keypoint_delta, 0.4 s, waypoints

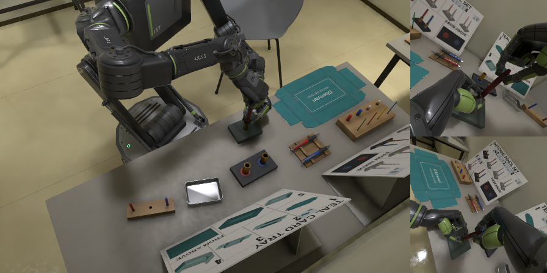R 166 747 606, 0 100 0, 93 0 -37, 0, tips 15 36 124, 16 58 125, 6 44 65, -10 42 58, -21 41 52. L 169 833 609, -57 31 -76, -80 0 60, 0, tips 15 -36 124, 16 -56 125, 7 -45 63, -10 -43 56, -22 -42 51. Base. Camera 1640, 2 84 54, 100 -3 0

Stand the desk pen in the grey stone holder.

R500500500502499495495499505t501506498i501495498m500500500r500500500l501500500 L501500500498500500498500500t503482493i503518493m500500500r500500500l501501501 B500500501
